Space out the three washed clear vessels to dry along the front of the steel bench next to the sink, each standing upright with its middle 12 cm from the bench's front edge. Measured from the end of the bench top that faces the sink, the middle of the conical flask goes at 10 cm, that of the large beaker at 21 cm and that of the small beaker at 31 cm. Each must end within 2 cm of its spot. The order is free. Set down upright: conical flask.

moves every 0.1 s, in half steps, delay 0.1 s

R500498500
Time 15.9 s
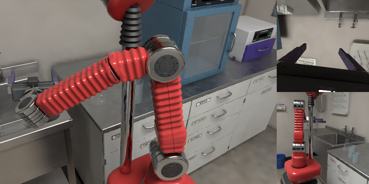C532 R409619463465508593406492466128

R509500496496502503500
R519504490487506507500
R537512479475512512500
R555522466465520515500
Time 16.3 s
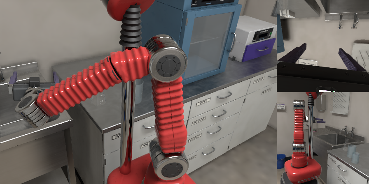C532 R412620462468512594406487469128

R571528457455526519500
R581532448447530521500
R587534440444532520500
R588532434445534518500
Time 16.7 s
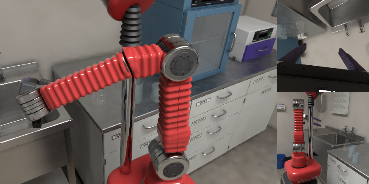C532 R427627452482541590406467496128

R587530429443536517500
R588528422442536514500
R591524417443536512500
R593520409442538510500
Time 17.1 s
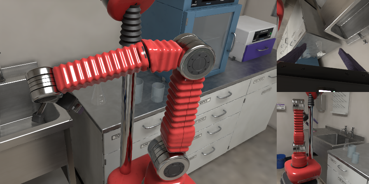C532 R446634436495572569414462534128

R596514402442538507500
R599508397443536505500
R600502395446534503500
R601498398448532499500
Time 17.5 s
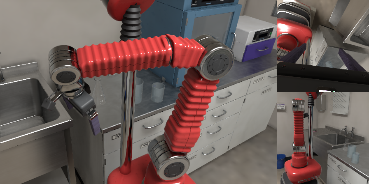C532 R467637415504594534429478567128

R604492404449530497500
R610484412453526499500
R613480427458520502500
R613478447466512504500
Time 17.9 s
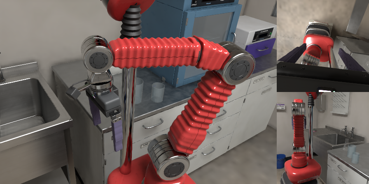C532 R490636396507600500444504583128

R609478475473506508500
R604480497480502512500
R593488514487504511500
R573494528494510506500
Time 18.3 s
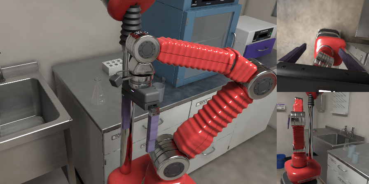C532 R515632393498598481447515584128

R558500536501514503500
R543504539505516498500
R530504541507518495500
R521504541510520494500
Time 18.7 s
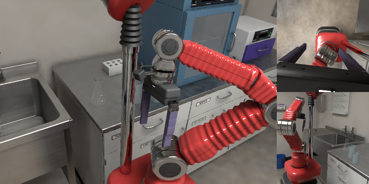C532 R523633399495598482455514588128

R516504543510520494500
R513504543510520494500
R508502543511522497500
R507500545513520498500
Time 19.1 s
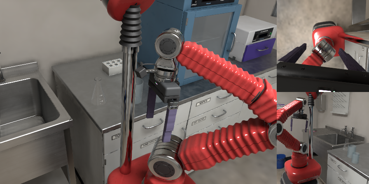C532 R526634408496599489470509595128

R505500546513520498500
R505498550513520500500
R504496552513518500500
R504496555513518500500
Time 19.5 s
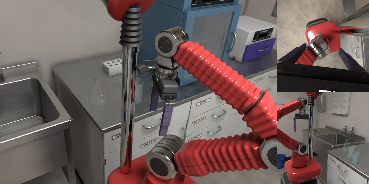C532 R527634417494600498484501599128

R503496561513518500500
R502494567516518500500
R502494576514516499460
R498496588511512501460
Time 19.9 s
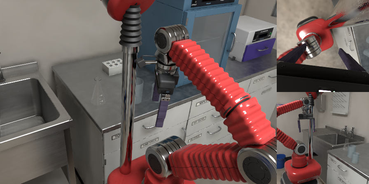C532 R527634430494600508497492600128

R490498597508510502460
R481504610504508502500
R468510622500504504460
R454516623496502507467
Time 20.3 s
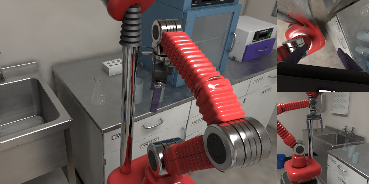C532 R524635452493599511504489599113

R443518617495500509500
R434522612495500509500
R429524609494500511500
R424528607494500511500
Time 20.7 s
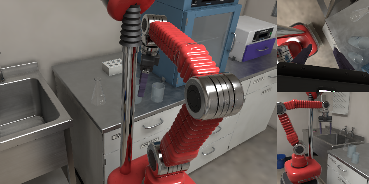C532 R511639477488599505504495600084

R420528605497500510500
R417530603497502510500
R414532599499502511500
R413534598499502511500
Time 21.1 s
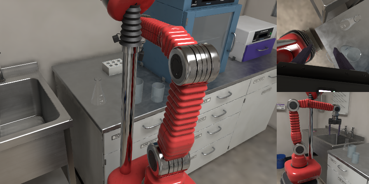C532 R492647501481598501505500600084

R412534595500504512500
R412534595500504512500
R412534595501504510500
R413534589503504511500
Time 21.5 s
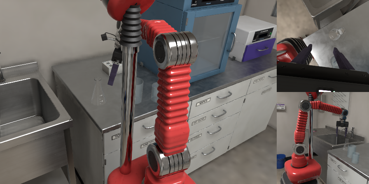C532 R476654519476597500507502600084

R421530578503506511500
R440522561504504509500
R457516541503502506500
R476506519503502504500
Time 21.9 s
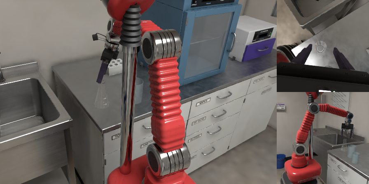C532 R462660534470595502510501599084

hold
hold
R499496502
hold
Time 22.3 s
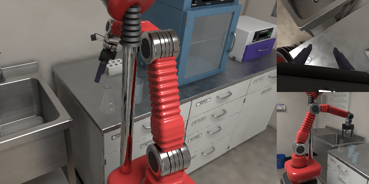C532 R460661535469595503511500599084

R501496498500502500500
R506494489500508500500
R511492479500516500500
R515492472500524500500
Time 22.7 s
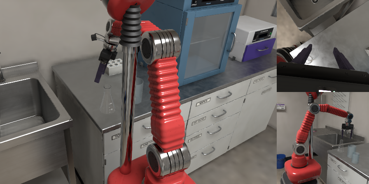C532 R461660533470595505517500599084

R516492470500530500500
R519492469500536500500
R520494468500540500500
R523496467501546498500
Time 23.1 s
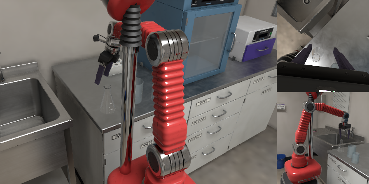C532 R465659528471595512538500592084

R525498466501550498500
R528500465500548500500
R528502465500542500500
R526502469500534500500
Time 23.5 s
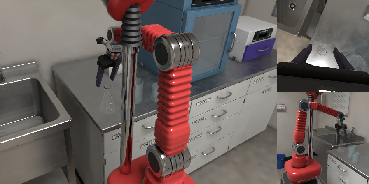C532 R471660519478595522571500571084

R519502474500522500500
R510500485498510499500
hold
hold
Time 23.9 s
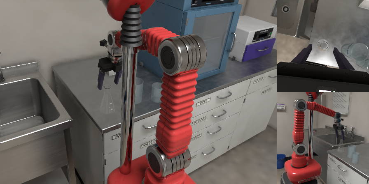C532 R474661516480595524578500563084

R500498500500500500500
hold
R497506505
R493518512500500500460
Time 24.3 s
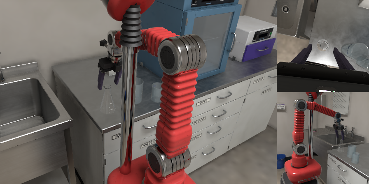C532 R474661516480595524578500563084

R490536518500500500460
R489550519500500500460
R489548517
R492534511500500500460
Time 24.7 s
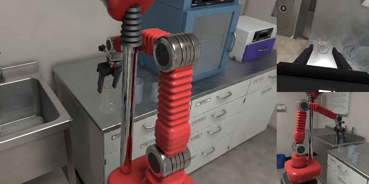C532 R472670520481595524578500563071

R495518504500500500460
R499506502502500501467
hold
R500496500500500500480
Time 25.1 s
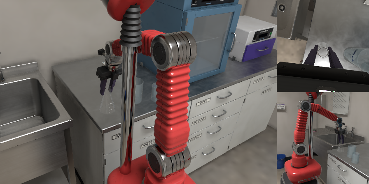C532 R471674521480595524578500563038

hold
hold
R500492500
R500484500
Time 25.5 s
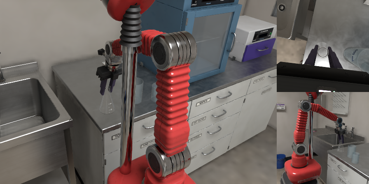C532 R471674521480595524578500563037

R503476499500504500500
R505472498500508500500
R504478497
R500488500
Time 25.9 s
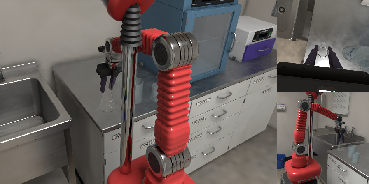C532 R471670521481595525580500560037

R499494502
hold
hold
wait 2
R500494500
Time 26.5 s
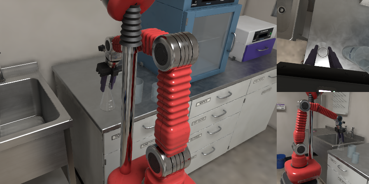C532 R471669521481595525580500560037

hold
hold
R501496498500502500500
R509498496500504500500
R515502492500508500500
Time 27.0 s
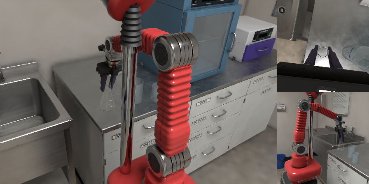C532 R471669521481595525580500560037

R512510495500508500500
R506516497
R503516499
R500512500500502500519
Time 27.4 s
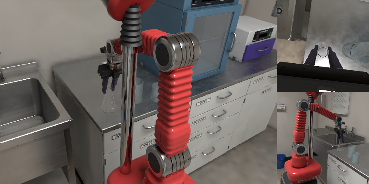C532 R474672520483595525583500556037

R500506500
hold
hold
hold
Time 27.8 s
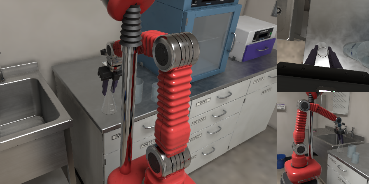C532 R474674520483595526583500555040

hold
hold
hold
R502482496
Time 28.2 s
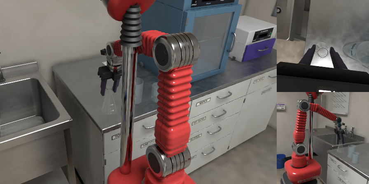C532 R474674520483595526583500555056

R503464495500500500540
R512440495500500500540
R526426503500504500540
R555434525500512500540
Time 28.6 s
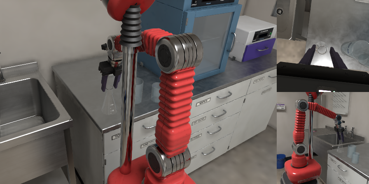C532 R476665519483595526584500555057

R581458548500518500540
R595486563500522500540
R597508569501522498540
R589524567499520497539
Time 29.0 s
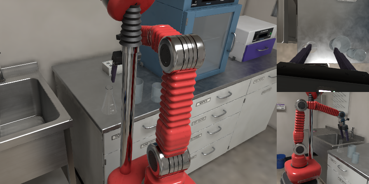C532 R493658530486595528590501543093

R576532557501518498500
R556530544501512498500
R538522530501508498500
R519510515
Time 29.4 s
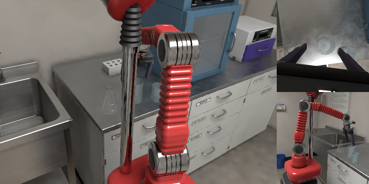C532 R507664541489595528594501534127

R506502506
hold
hold
R495514504
R492532511500500500460
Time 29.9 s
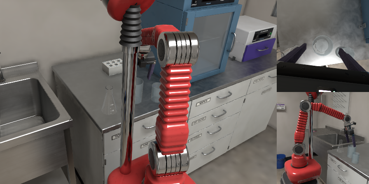C532 R509665542490595529595500532128

R491548516500500500460
R493554517500500500460
R494546515
R496532511
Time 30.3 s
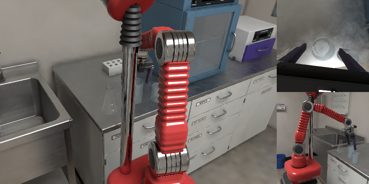C532 R507675545490595529595500532128

R497514505502500501460
R500502500500500500464
R501496498500500500500
R500496500500500500478
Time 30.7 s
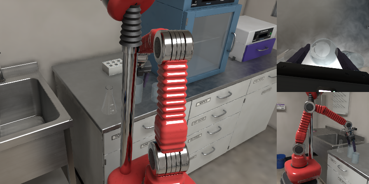C532 R507680547490595529595500532095

hold
hold
R498486499
R497474496
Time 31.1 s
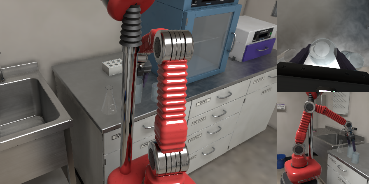C532 R507680547490595529595500532089

R493466492500498500500
R489468487500496500500
R492478489
hold
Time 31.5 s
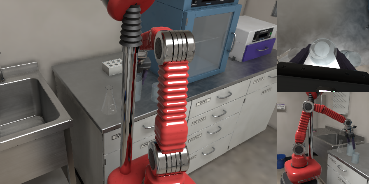C532 R505674545490595529594500534089

hold
R489492487500496500500
R478490474500492500500
R466498461500492500500
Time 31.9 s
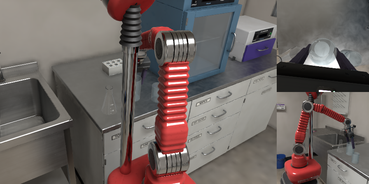C532 R503673543489595529593500536089

R464512458500492500500
R472522469500494500500
R486524483
R494522494
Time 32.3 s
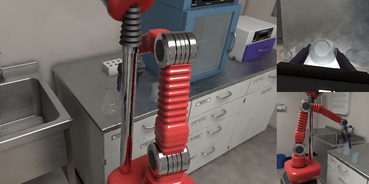C532 R497676536488595528592500540089

R498516499500500500516
R500506500
hold
hold
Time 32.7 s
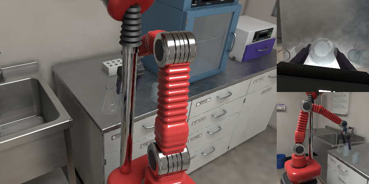C532 R497680535488595528592500540092

R500498500
hold
hold
hold
R502480496
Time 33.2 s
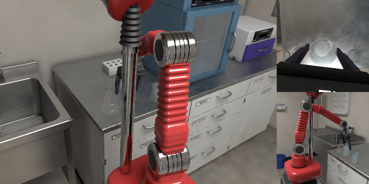C532 R497680535488595528592500540105

R505458491500500500505
R518434487500502500500
R539422487500508500500
R574430497500518500500
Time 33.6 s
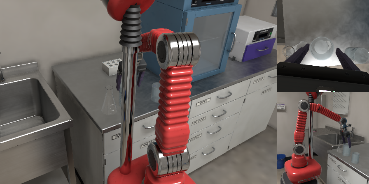C532 R501668533488595529593500538107

R607452513500528500500
R623480528500536500500
R623504537498538499500
R609530543498536499500
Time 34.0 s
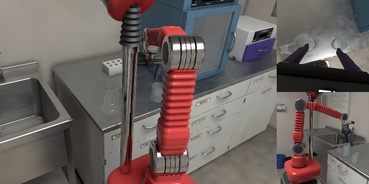C532 R522662537494595531598501518110

R592544545501530498500
R565546535501520498500
R539538524501512498500
R518520512
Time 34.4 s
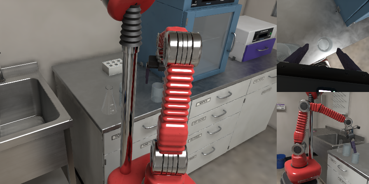C532 R539671545499595531600501500110

hold
hold
hold
R497510505
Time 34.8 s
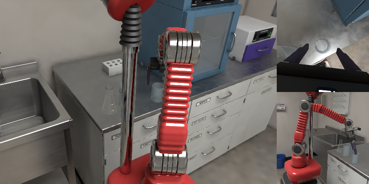C532 R541673546500595531600501498110

R497522510
R497538514
R496546516500500500460
R498546517500500500460
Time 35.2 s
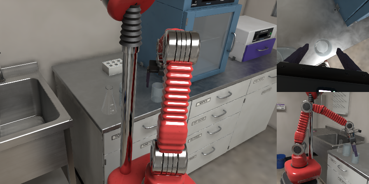C532 R540679549500595531600500498110

R499538515501500498460
R501528510501500498460
R502518505500500500461
R501510503
